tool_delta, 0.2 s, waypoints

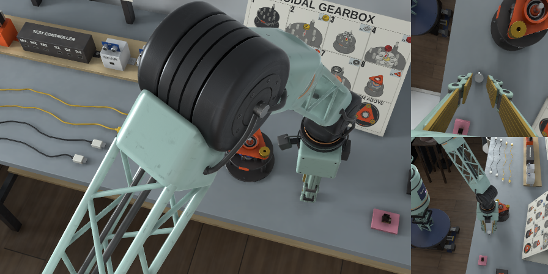R 181 1149 548, 0 100 0, 20 0 98, 40. Camera 1204, -5 86 51, 100 6 0

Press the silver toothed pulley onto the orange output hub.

R500500499500500502500
